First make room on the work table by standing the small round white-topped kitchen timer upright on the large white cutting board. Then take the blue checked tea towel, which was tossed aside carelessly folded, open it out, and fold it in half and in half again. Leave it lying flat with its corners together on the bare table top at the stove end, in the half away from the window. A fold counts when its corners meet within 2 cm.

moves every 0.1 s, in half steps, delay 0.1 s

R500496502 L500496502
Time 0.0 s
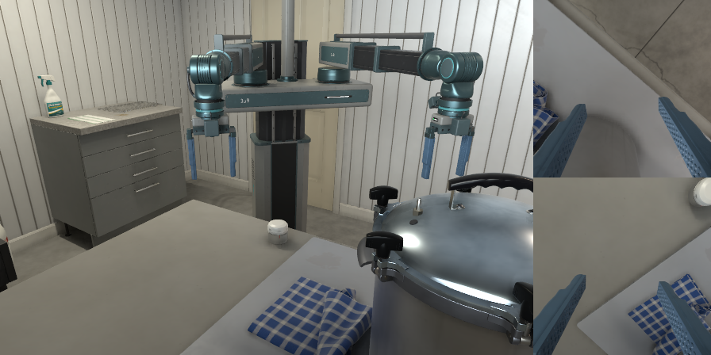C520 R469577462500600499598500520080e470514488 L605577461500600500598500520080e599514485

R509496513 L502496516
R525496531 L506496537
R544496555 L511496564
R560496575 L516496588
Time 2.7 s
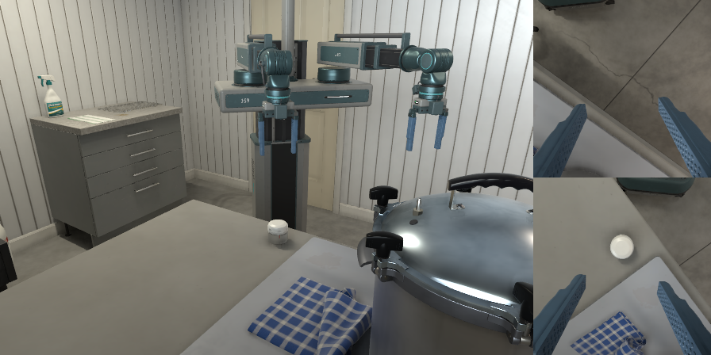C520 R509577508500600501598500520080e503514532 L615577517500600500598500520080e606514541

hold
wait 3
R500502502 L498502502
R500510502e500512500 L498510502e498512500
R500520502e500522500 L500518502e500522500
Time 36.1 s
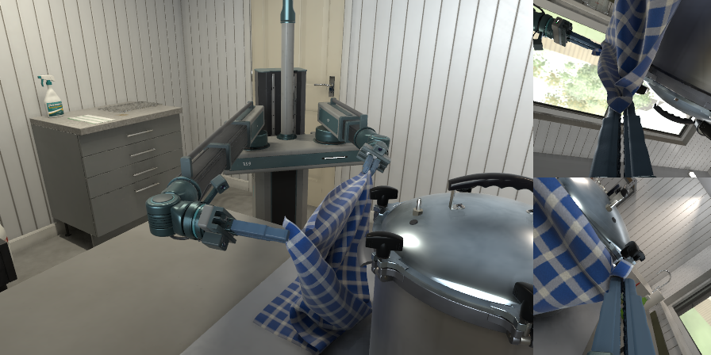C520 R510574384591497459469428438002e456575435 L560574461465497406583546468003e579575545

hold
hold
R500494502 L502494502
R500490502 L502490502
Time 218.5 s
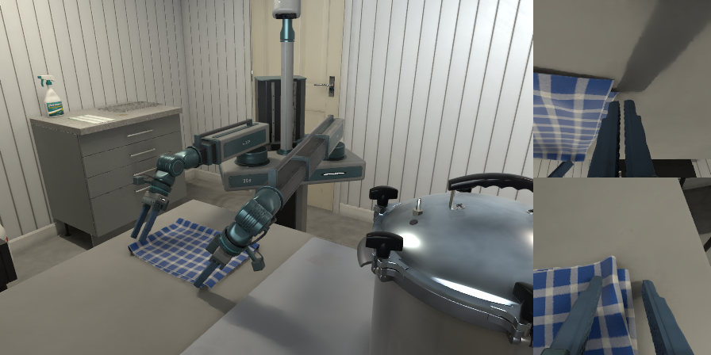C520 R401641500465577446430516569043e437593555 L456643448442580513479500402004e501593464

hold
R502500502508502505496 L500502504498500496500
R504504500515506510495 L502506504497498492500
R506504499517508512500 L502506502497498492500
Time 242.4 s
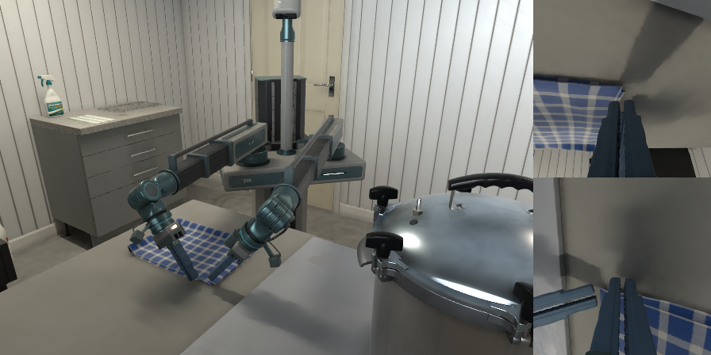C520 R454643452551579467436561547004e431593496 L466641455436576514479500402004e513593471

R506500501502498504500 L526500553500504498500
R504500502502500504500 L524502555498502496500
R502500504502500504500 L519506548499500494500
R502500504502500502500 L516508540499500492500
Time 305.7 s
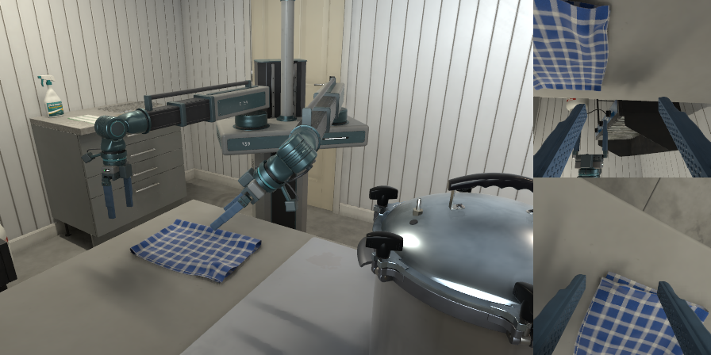C520 R393618500499600494521506598080e408555525 L472599450430569516477500403080e522555465

done
